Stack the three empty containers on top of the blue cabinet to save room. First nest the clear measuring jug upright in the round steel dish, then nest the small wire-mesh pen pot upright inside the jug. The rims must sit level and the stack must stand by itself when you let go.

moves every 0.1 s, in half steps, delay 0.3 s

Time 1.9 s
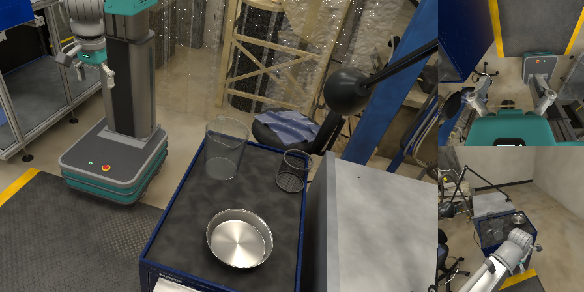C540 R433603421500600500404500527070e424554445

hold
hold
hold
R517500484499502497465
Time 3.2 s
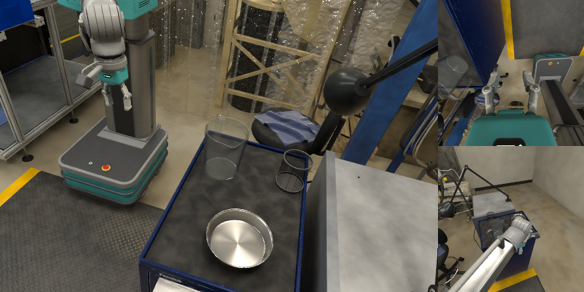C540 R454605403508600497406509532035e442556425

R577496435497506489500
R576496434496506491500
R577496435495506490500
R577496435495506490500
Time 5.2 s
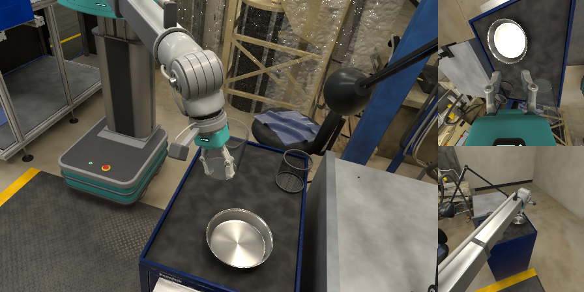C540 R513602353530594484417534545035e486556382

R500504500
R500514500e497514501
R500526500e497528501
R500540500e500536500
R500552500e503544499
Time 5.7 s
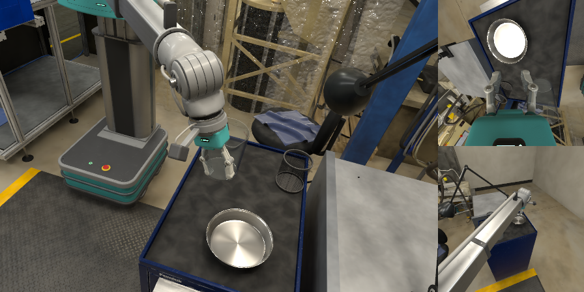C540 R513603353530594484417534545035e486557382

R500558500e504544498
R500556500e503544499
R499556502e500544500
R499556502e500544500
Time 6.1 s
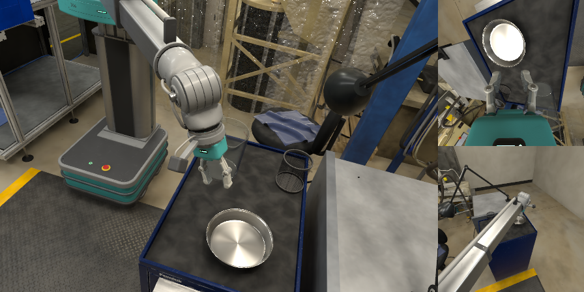C540 R513611353529594484417533545035e486566382

R500554500e500544500
R500552500e500542500
R500554500e500544500
R500554500e500544500
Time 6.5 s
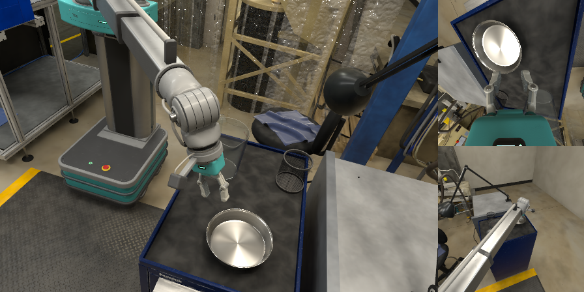C540 R513621353529595484417533545035e486576382

R500546500e497542501
R500534500e496536502
R500516500e497518501
hold
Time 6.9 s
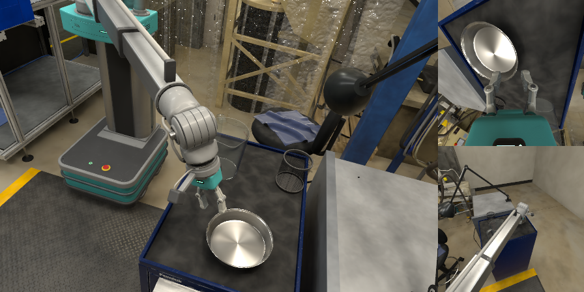C540 R513631353529594484417533545035e486586382

hold
R500502500
R500516500e500516500
R500532500e499532502
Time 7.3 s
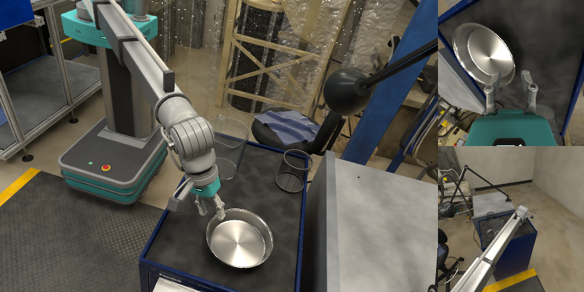C540 R513635353530594484417534545035e486589382

R500540500e499540502
R500536500e499536502
R499520502e499522502
hold
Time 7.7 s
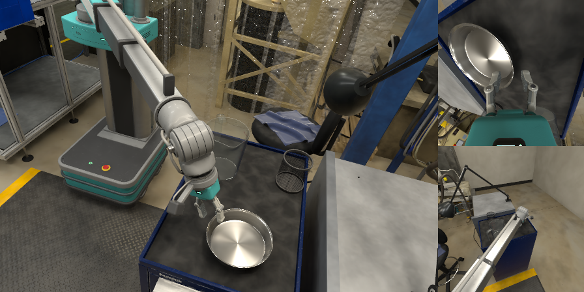C540 R513639353530594484417534545035e486595382

hold
hold
hold
R506500494500500500490
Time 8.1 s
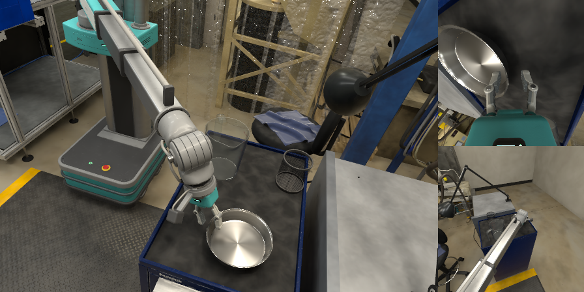C540 R513643353530594484417534545035e486597382

R509500489500500500465
R507500493
hold
hold
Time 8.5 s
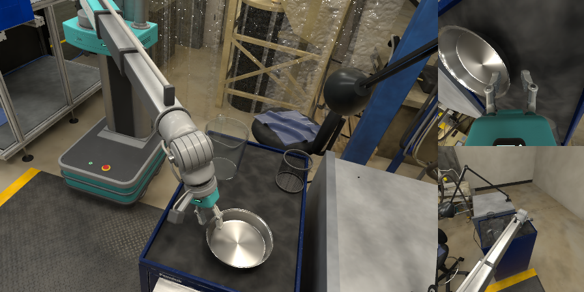C540 R514643351530594484417534545032e487597381

hold
hold
hold
hold
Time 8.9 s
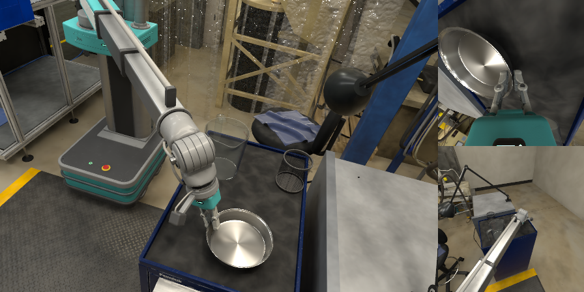C540 R514643351530594484417534545004e487597381

hold
hold
R494500506
R488500512
R481498519
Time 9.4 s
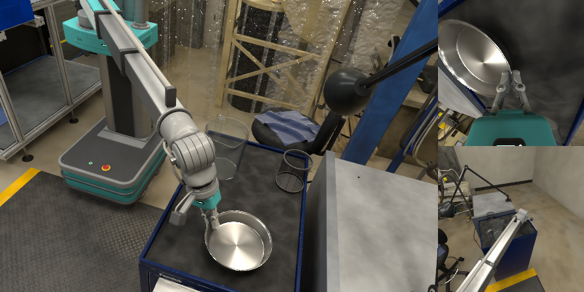C540 R514643351530594484417534544003e487597381

R479498522
R480498525
R480500525
R483500520
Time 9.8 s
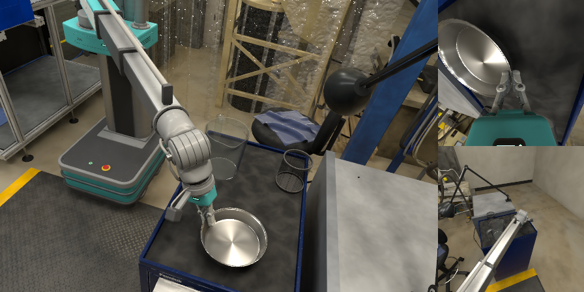C540 R511643355530594484417534545003e484597384

R486500515
R492500509
R494498506
hold
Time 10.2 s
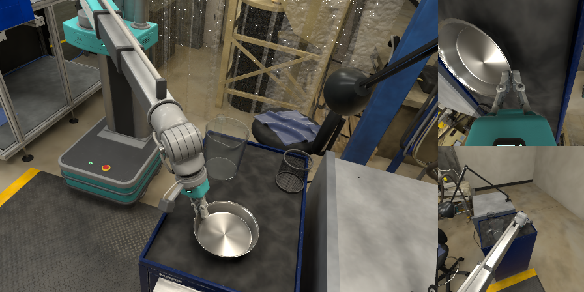C540 R507643359530594484417534545003e480597389

R499500502
hold
hold
R500498500500500500519
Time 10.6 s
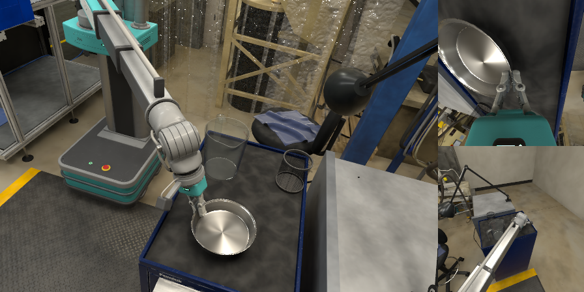C540 R506643360530594484417534545003e479597389

hold
hold
hold
hold
hold
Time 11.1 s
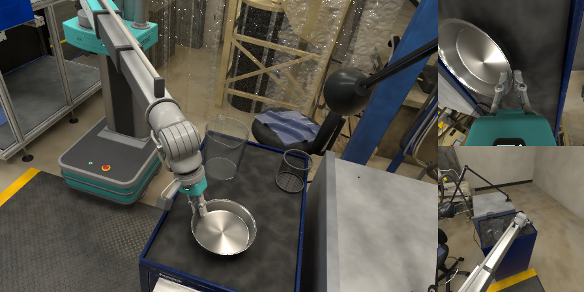C540 R506643360530594484417534545015e479597389

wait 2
R499496502
R499488502e499488502
R500476500e499476502
R500462500e500466500
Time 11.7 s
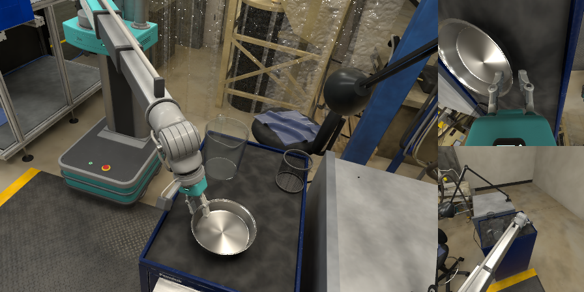C540 R506643360530594484417534545025e479597389

R500452500e497458501
R500442500e495456504
R500440500e495456504
R499446502e496458502
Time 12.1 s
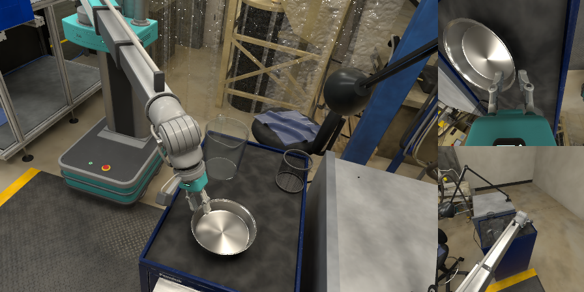C540 R506637360530594484417534545025e479590389

R500444500e499456502
R502446501e500456500
R502444501e499456502
R500444500e497456501
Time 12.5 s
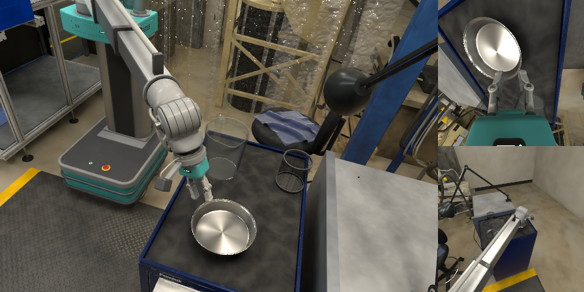C540 R506627360531594483418535545025e479580390

R500444500e497458501
R500444500e497458501
R500444500e499456502
R499446502e499458502
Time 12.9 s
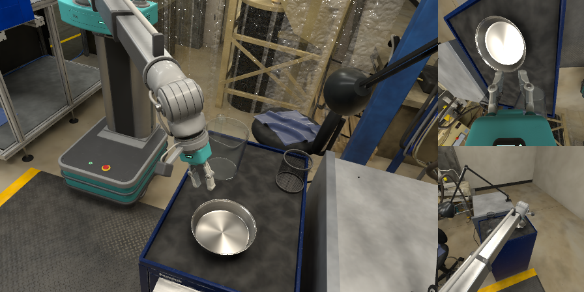C540 R506617360531594483418535545025e479570390

R500452500e500456500
R500462500e504462498
R500478500e501478498
Re499496502
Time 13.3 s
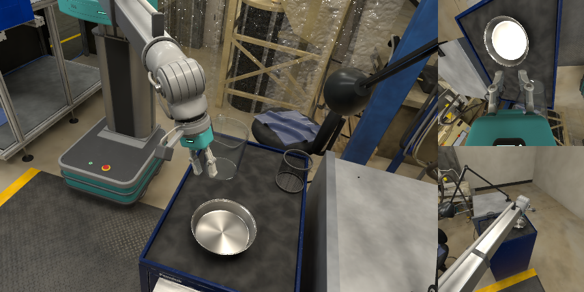C540 R506607360531594483418535545025e479560390

hold
hold
hold
R500502512500494500528
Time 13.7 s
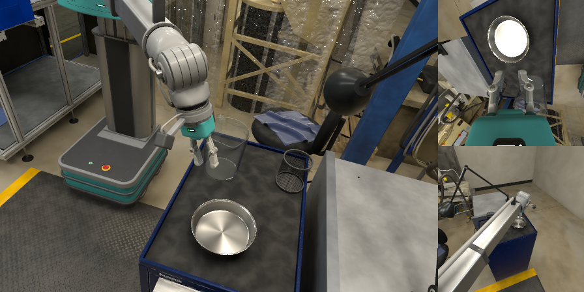C540 R506603360530594484417534545025e479557389

R501502524501486503500
R501502536503478507500
R502502543505474508500
R500504547502472508500
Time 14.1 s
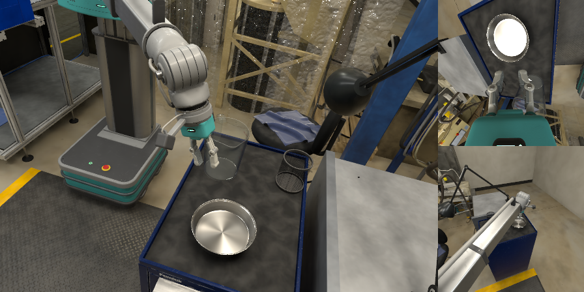C540 R506603362530594486415533541031e479557391

R500504549502470508500
R500504549504470509500
R500504549503470511500
R501504552501470510500
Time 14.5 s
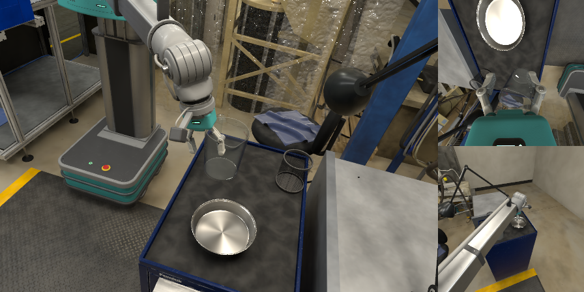C540 R507604372526596494406527522053e481557397

R503502553502470508500
R500502549501470510500
R500502547499470509500
R501502548499470509500
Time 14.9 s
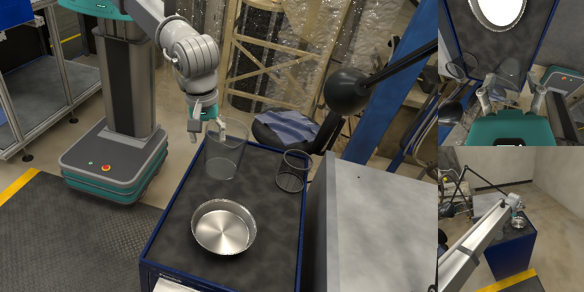C540 R507605384520598500402520500053e484557405

R502502546499472509500
R501502540498476508500
R499502532499480506500
R500500526500484504500
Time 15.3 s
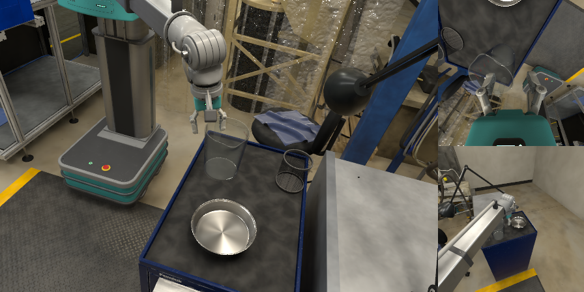C540 R507605394512599503403513477053e487557413

R501500517501490503500
R501500510499494502500
R500500507499496502500
hold
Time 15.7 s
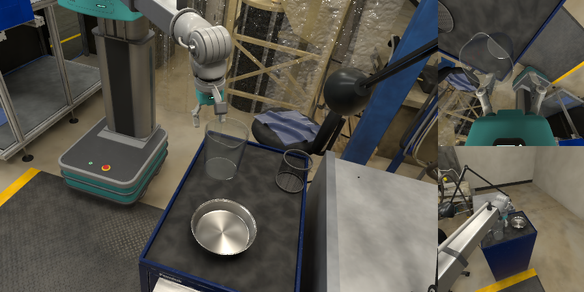C540 R507606400508600503406509466053e489557419

hold
hold
R498504499
R500518500e498518499
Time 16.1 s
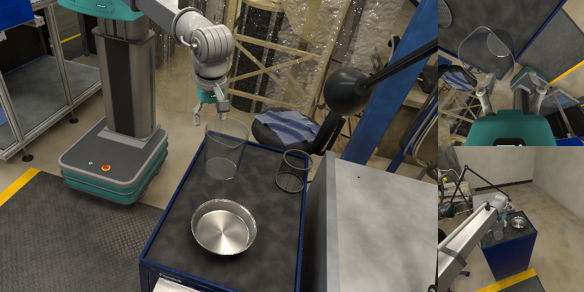C540 R507606401508600503407508464053e489557420

R500534500e500534500
R500548500e500542500
R500552500e500544500
R500550500e500544500
R500542500e498542499
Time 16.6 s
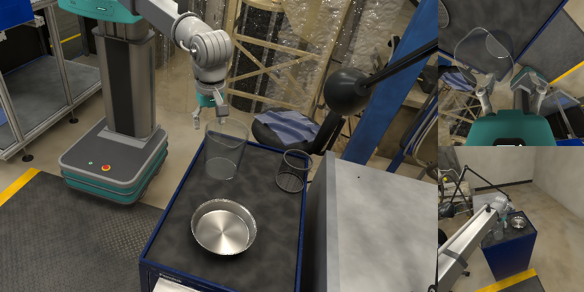C540 R507611401508600503407508464053e489563420

R500524500e498526499
hold
hold
R500498500500500500460
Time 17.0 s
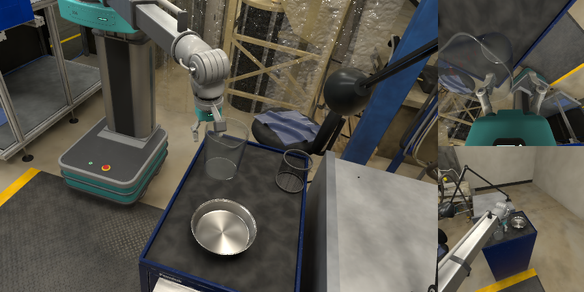C540 R507620401508600503407508464053e489572420

R500500500500500500460
R500500500500500500460
R500500500500500500460
R500500500500500500460
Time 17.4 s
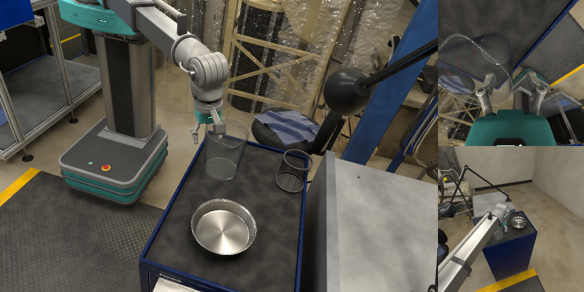C540 R507620401508600503407508464051e489572420

hold
hold
hold
hold
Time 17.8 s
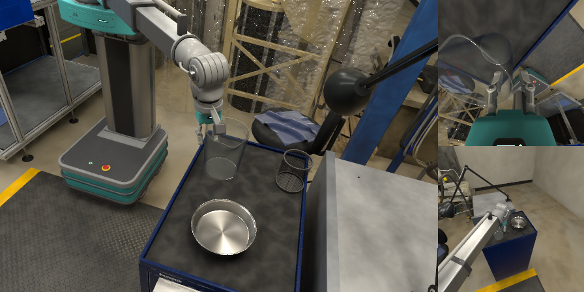C540 R507620401508600503407508464019e489572420

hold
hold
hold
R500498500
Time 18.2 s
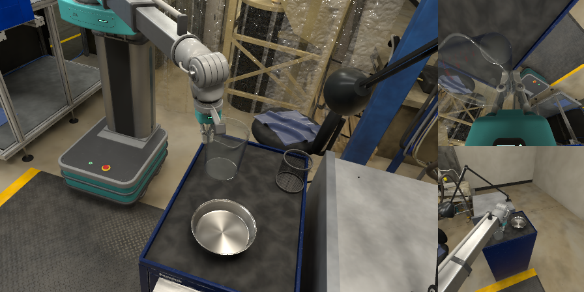C540 R507620401508600503407508464003e489572420

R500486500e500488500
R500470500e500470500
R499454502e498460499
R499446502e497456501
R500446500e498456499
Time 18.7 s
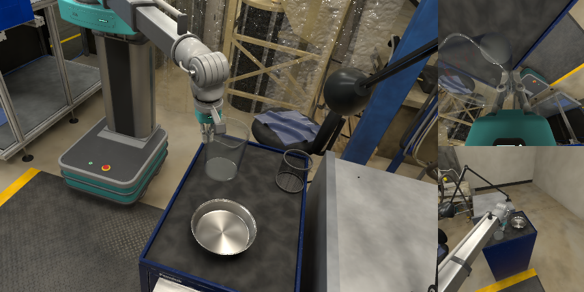C540 R507618401507600503407508464002e489569420

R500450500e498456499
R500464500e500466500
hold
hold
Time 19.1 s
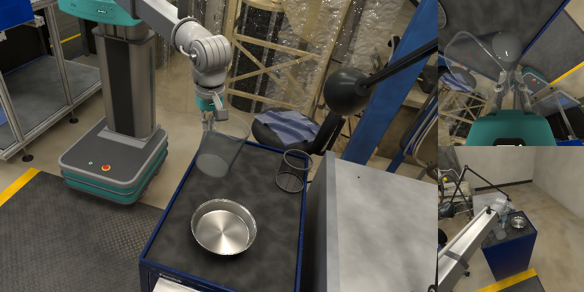C540 R507608401508600503407508464010e489559420

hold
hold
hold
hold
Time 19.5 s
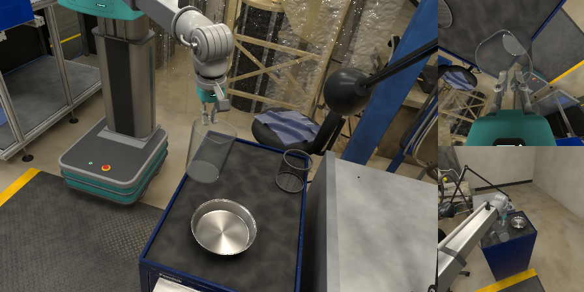C540 R507605401508600503407508464011e489557420

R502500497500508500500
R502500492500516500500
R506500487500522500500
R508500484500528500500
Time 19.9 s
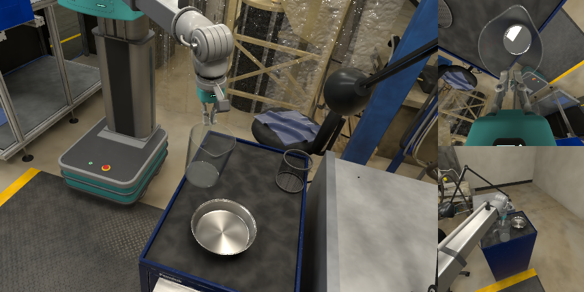C540 R507605401508600503407508465000e489557419

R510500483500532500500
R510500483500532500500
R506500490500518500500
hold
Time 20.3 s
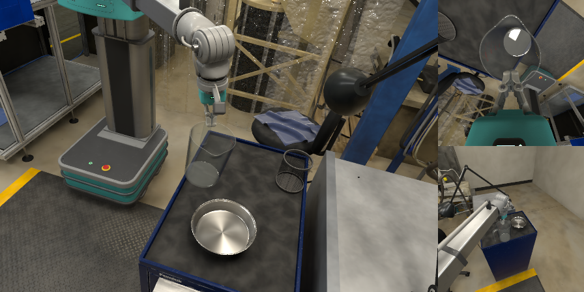C540 R509605398508600502402508483000e491557417

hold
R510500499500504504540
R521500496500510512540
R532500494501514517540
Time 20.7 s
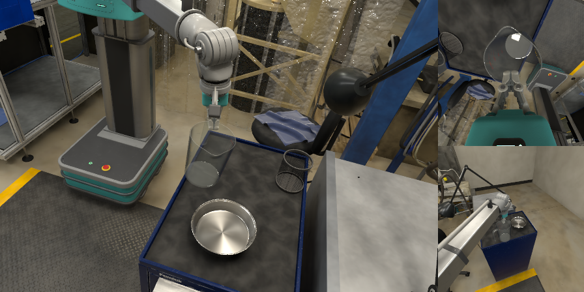C540 R510605396508600501401508494000e491557416

R537500492502516520540
R543498491501516522540
R540496492501516522534
R534496495503514518500
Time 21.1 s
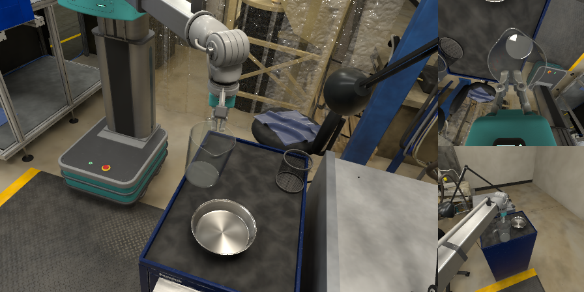C540 R515605395499600501400499502014e502557414

R525496497502512513500
R515496498502508508500
R508498498
R503498499501502503500
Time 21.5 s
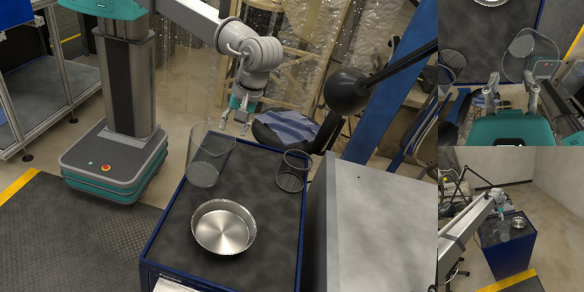C540 R523605393484599503402484514049e516557411

hold
hold
hold
R500504500
